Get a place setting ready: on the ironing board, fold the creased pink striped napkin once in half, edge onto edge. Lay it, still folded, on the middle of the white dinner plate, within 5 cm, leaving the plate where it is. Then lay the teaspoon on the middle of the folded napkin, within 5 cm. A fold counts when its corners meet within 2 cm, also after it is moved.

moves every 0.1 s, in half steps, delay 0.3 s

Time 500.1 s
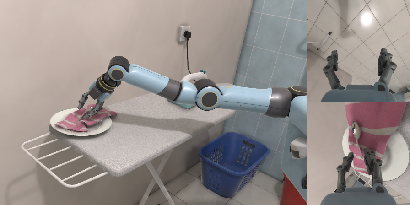C522 R452620504449584521576555466042e557594499 L542704379500600500508500400104e618670384

R531478560503504497531
R531482569503506497500
R531480569503506497521
R528484563
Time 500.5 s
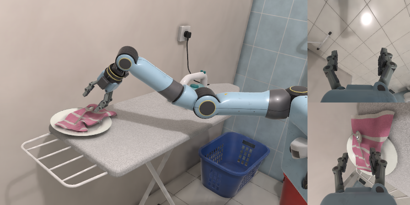C522 R458614513450584523576555465079e557601503 L542704379500600501508500400104e618670384

R523484554503504497500
R515492532
hold
hold
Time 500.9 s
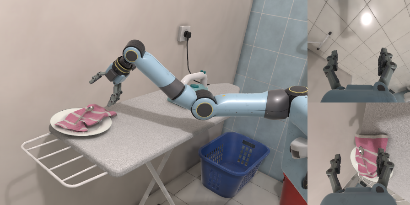C522 R463611525452584526576554464094e558605510 L542704379500600500508500400104e618670384

hold
R501500502 L500496500
L500492500
Re504494502 L500486500e500488500
R500500500e507488502 L500480500e501478502
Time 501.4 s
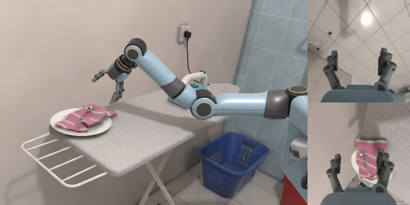C522 R463611526452584526576554464094e558605510 L542704379500600500508500400104e618670384

Re508484501 L500472500e503468500
Re510484502 L501470502e503466500
Re511482501 L500464500e503462500
Re513478502 L500460500e503458500
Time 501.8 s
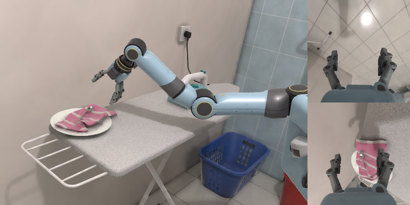C522 R463611526452584526576554464094e559603510 L542701379500600500508500400104e618666384

Re513476502 L502456499e503454500
Re514474501 L500454500e503452500
Re514474501 L500454500e503452500
Re513472502 L500454500e503452500
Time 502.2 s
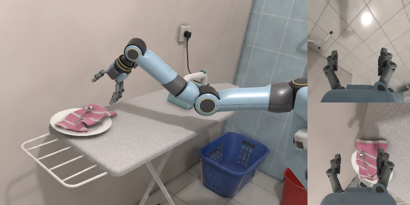C522 R463611526453584526576554464094e561599510 L542694379500600500508500400104e618658384

Re513472502 L503454500e503452500
Re513470502 L500456500e503452500
R500498500e511472501 L500460500e503454500
Re510474502 L500464500e503460500
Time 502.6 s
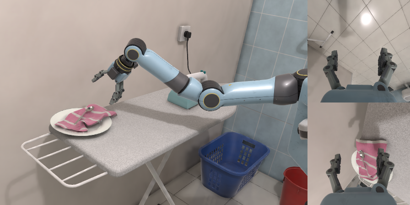C522 R463611526453584526576554464094e564593510 L542684379500600500508500400104e618648384

Re508478501 L503468500e503466500
R503496500e507480502 L503472500e503472500
Re506484500 L503478500e503478500
L500486500e500484500
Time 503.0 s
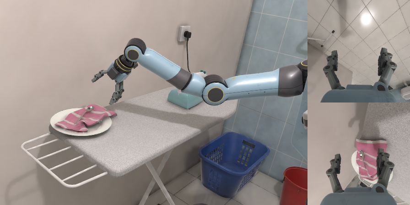C522 R463611526452584526576554463094e566588510 L542676379500600500508500400104e619639384

R500498500 L500492500
L500496500
hold
hold
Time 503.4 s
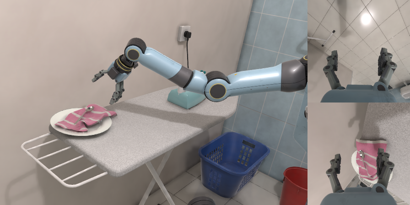C522 R463611526452584526576554464094e567586511 L542673379500600500508500400104e619636384

R508500512484502500500
R513504524469504501500
R516506537459506501500
R516508534457506500500
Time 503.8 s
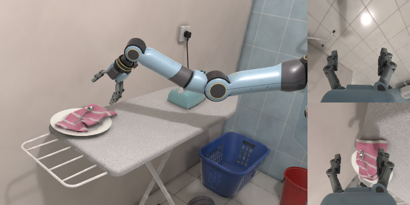C522 R463611526452584526576554463094e567586512 L542673379500600500508500400104e619636384

R515506532459506499500
R516506531460504500500
R516504534459504501500
R516508534460504500500
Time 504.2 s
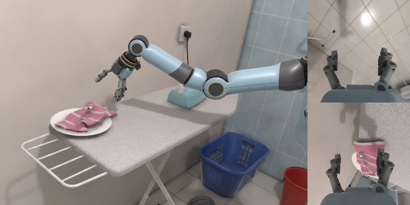C522 R466613532453588504574542447094e568586523 L542673379500600500508500400104e619636384

R513514531466504500500
R511522528476504500500
R508532528487502501500
R505536527
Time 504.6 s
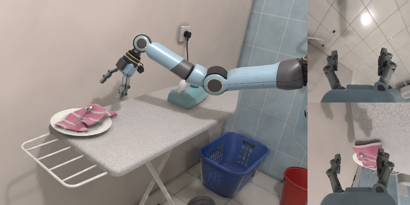C522 R469615539453586480572524434094e571586534 L542673379500600500508500400104e619636384

R503526516
R501510507500500500500
hold
hold
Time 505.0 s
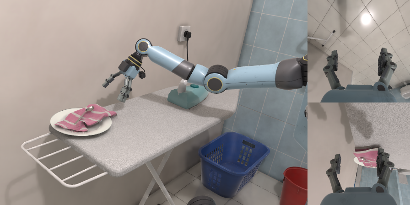C522 R470621544452584475571520432094e573588537 L542673379500600500508500400104e619636384

hold
hold
R502498499
hold
R502498499
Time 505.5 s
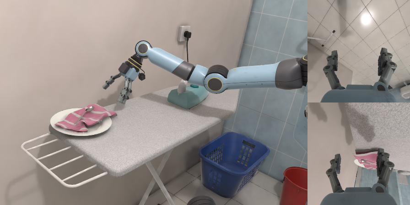C522 R470621544452584475571520432094e573587538 L542673379500600500508500400104e619636384

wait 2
R498474483513496499482
R495452467525492502464
R489444448537490503500
R486458441538490501460
R478478432538490501464
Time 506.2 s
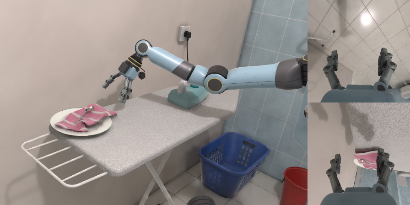C522 R470616540452586483573528438082e572587535 L542673379500600500508500400104e619636384

R473494426538488501460
R472506421539488503500
R470504423538488504500
R474506430534490502500
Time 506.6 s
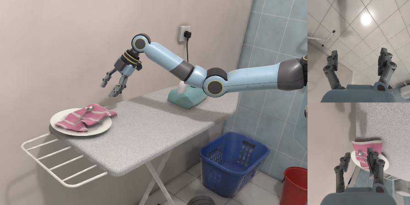C522 R466612528452588500576541451034e568587521 L542673379500600500508500400104e619636384

R479504442528492502500
R488502465517496501500
R497500487
hold
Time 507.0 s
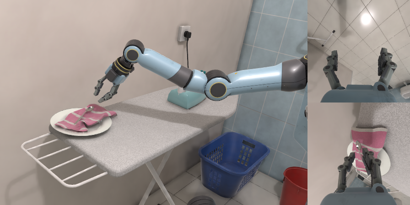C522 R460613514450585517579552468022e566583507 L542673379500600500508500400104e619636384

hold
hold
L502502499
R501498502 L500504500
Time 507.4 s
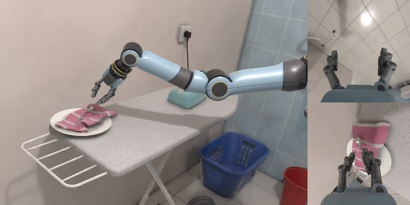C522 R460613513450585519579553470022e566582505 L542673379500600500508500400104e619636384

Re497508500 L501510502e500510500
R500496500e497514500 L501516502e500520500
Re494520500 L503524500e500528500
Re494520500 L500526500e499530498
R503498500e493526498 L500530500e497534500
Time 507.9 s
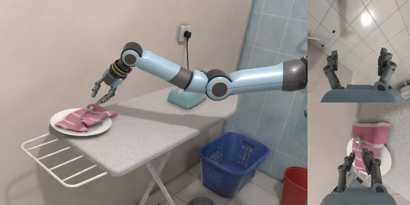C522 R460613513450585519579553469022e565584505 L542675379500600500508500400104e619638384

Re492528499 L500534500e497540500
Re492528499 L500540500e499544498
Re489528499 L502542499e499546498
Re489530499 L502544499e499548498
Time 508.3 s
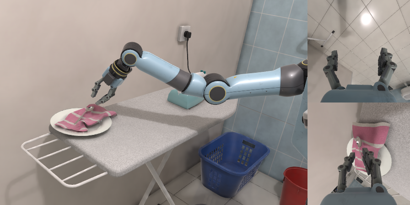C522 R460613513450584519579553469022e564589505 L542681379500600500508500400104e619645384

Re489530499 L501546502e498550501
Re487530498 L501546502e498550501
Re487528498 L500546500e497550500
Re486528499 L500544500500500500500e497550500
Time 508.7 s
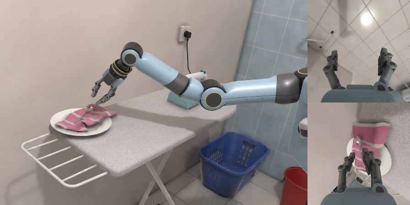C522 R460613513450584519579554470022e562595505 L542690379500600500508500400104e619654384

Re486528499 L500544500e496550501
Re486526499 L500540500e497548500
Re487524498 L500538500e497546500
R502498499e489520499 L500534500e497540500
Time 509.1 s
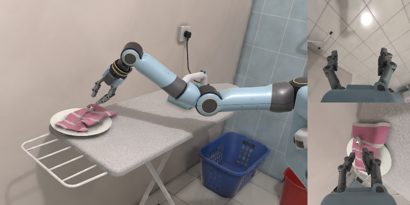C522 R460613513450584519579554470022e559600505 L542699379501600501508500400104e618665384

R503500500e492518499 L501530502e500534500
Re493514498 L500524500e500528500
R501500502e494512500 L500518500e500522500
R500502500e496508498 L500514500e500516500
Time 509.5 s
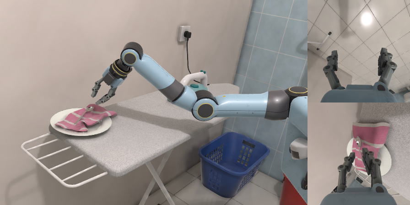C522 R460613512450585519579553470022e557605505 L542707379500600500508500400104e618673384

Re497506500 Le500510500
hold
hold
hold
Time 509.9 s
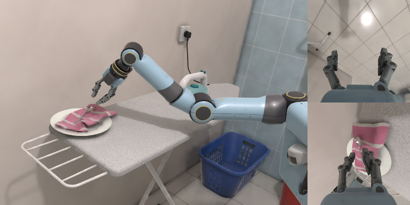C522 R460613513450584519579553470023e556606505 L542710379500600500508500400104e618676384

R487514488
R472530474
R464540465
R466538466501500502500
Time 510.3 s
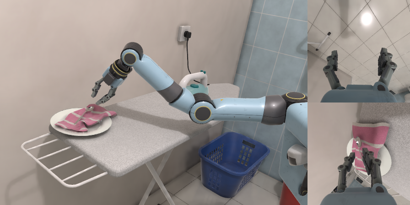C522 R459614512450584519579554470022e556606504 L542710379500600500508500400104e618676384

R472534480
R478530493
R487518501
hold
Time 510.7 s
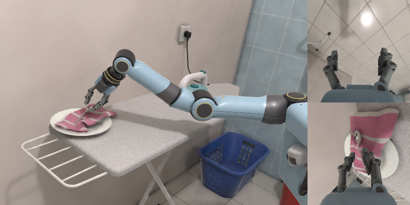C522 R452622506450584520579554470022e555600501 L542710379500600500508500400104e618677384

R500498500
hold
hold
hold
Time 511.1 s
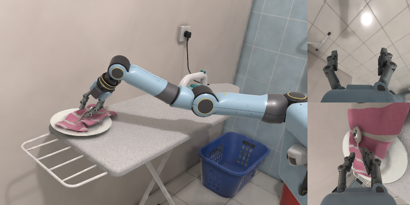C522 R450624506450584520579554470023e555598501 L542710379500600501508500400104e618677384

hold
R498504501503494497500
R498508501507488496500
R497510503510484496500
R496512501509484498500
R496512501507486496500
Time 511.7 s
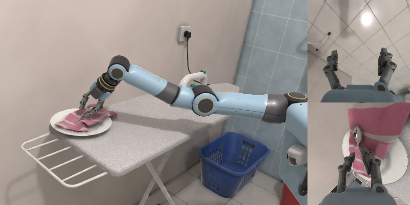C522 R450625506450584519580553474022e555596501 L542710379500600500508500400104e618676384

R498510501
R498510501502496499500
R497510503
R497508503
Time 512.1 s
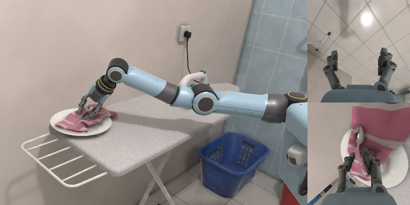C522 R449627507450585519584553484023e555595501 L542710379500600500508500400104e618676384

hold
hold
R500500500
hold
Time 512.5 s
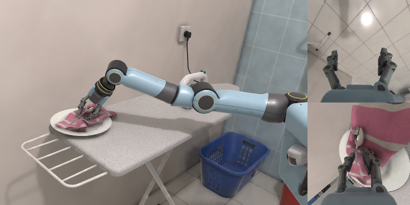C522 R449629507450585519584553485022e555594502 L542710379500600501508500400104e618677384

hold
hold
hold
R500498500500502503494
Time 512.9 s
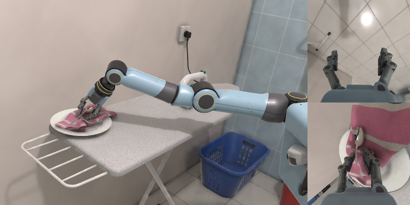C522 R448629507450585519584553485023e555594502 L542710379500600501508500400104e618677384

R497496500497506505500
R496496501497510508492
R496494501497510508500
R496498501498508507500
R494502502498504504500
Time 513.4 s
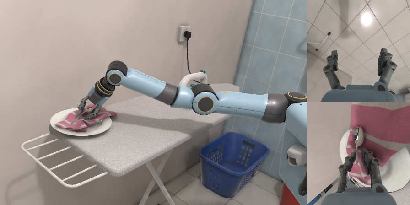C522 R448629507448583520581556480014e555597501 L542710379500600501508500400104e618677384

R494506502
R496506501
R496502501
R500502500
